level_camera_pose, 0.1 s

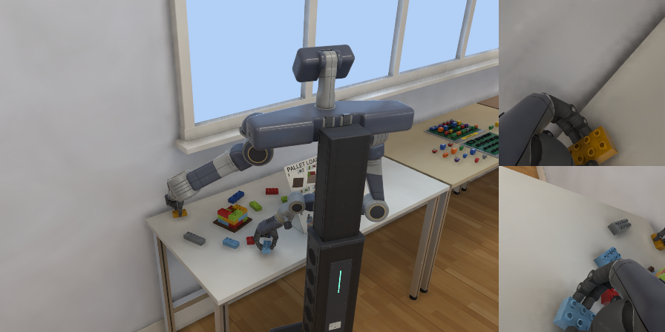R 58 1106 1446, 0 100 0, -99 0 12, 26, tips 15 26 124, 23 67 125, 6 67 125, -10 40 64, -21 39 58. L -336 1115 1726, 1 100 0, 32 0 -95, 26, tips 15 -26 124, 24 -66 125, 6 -66 125, -10 -40 63, -21 -39 57. Base. Camera 1917, 0 46 89, 100 1 0
R514777612500600500401500512026t500500500i500500500m500500500r500500500l500500500 L416779682501600500532500405026t500500500i500500500m500500500r500500500l500500500 B500500500

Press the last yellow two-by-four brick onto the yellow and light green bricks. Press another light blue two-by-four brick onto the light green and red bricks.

R510770619500600500402500518011t504533487i498485495m499482493r500500497l501501497 L416779682501600500532500405011t503468488i498517494m500517493r500500498l501500499
